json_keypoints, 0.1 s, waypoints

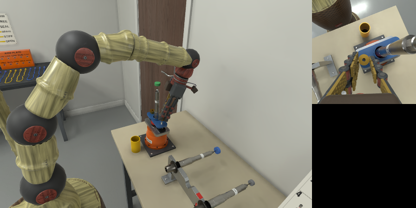R 543 57 1037, -30 15 -94, 44 90 0, 26. Camera 130 -501 1506, 47 72 -51, 84 -54 2
{"arm": {"points": [579.5, 39.2, 1149.6, 532.9, 36.8, 1036.7, 553.3, 78.0, 1036.8]}}

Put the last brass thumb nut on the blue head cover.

{"arm": {"points": [578.6, 40.1, 1133.1, 534.2, 42.2, 1020.2, 550.2, 74.5, 1020.2]}}
